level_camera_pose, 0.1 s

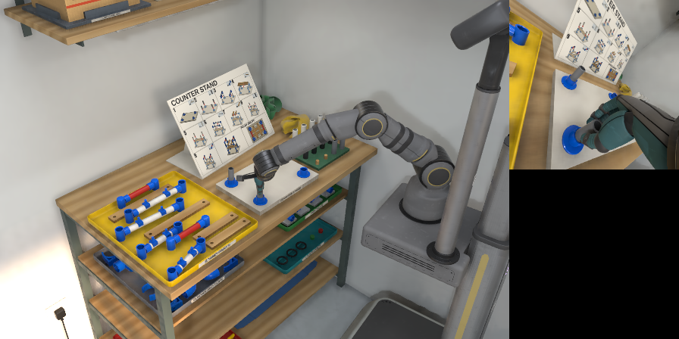R 16 1026 1383, 0 100 6, -3 -6 100, 14, tips 13 26 104, 18 53 105, 4 53 105. Base. Camera 1097, 0 57 82, 100 0 0
R504756596500600506497494600014t500500500i500500500m500500500 B500500500

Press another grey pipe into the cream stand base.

R504758595499600506497494600000t501504499i500498499m500499500
